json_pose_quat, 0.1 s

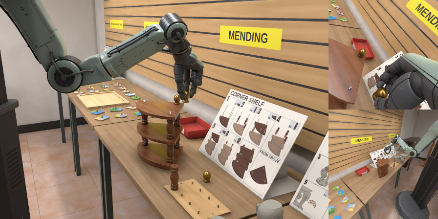R 341 -496 306, 0 0 -100, 92 -38 0, 18, tips 20 38 148, 31 75 149, 8 75 149, -13 52 68. Base. Camera -750 -599 576, 95 16 -29, 16 -99 0
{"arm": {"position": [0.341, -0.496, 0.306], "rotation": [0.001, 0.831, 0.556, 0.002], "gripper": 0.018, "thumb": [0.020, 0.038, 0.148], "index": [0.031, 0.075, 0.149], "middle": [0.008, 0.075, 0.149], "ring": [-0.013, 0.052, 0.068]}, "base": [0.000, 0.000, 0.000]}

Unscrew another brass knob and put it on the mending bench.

{"arm": {"position": [0.316, -0.523, 0.299], "rotation": [0.001, 0.868, 0.497, 0.002], "gripper": 0.003, "thumb": [0.021, 0.059, 0.141], "index": [0.029, 0.065, 0.146], "middle": [0.008, 0.064, 0.144]}}
